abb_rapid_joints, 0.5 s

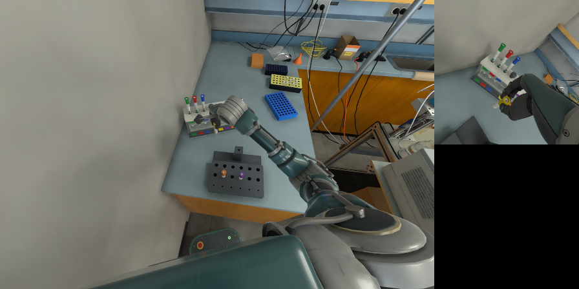R joints 27 31 -34 112 21 -82 35, 549 -108 199, 4 1 -100, 99 10 4, 7, tips 15 35 124, 24 57 125, 6 57 125, -10 42 57, -22 42 51. Torso joints 910. Base. Head -13 58. Camera 120 -19 736, 52 -11 -85, -22 -98 0
MoveAbsJ [27.3,30.8,-33.6,112.1,20.6,-81.7,35.0], vmax, fine, tool0;
g_MoveTo 6.9;
Set_thumb [15.2,35.1,123.9];
Set_index [23.7,57.3,125.2];
Set_middle [6.0,56.8,125.1];
Set_ring [-9.8,41.8,56.6];
Set_little [-21.9,41.8,50.8];
Set_torso [909.6];
Set_base [0.0,0.0,0.0];
Set_head [-12.6,58.0];

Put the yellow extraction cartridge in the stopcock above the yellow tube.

MoveAbsJ [43.3,27.4,-32.3,87.5,33.5,-72.7,15.9], vmax, fine, tool0;
g_MoveTo 0.0;
Set_thumb [16.0,41.9,122.0];
Set_index [23.0,53.9,123.5];
Set_middle [5.9,53.8,123.0];
Set_ring [-9.8,42.4,55.9];
Set_little [-21.6,41.8,50.7];
Set_head [-12.7,58.0];
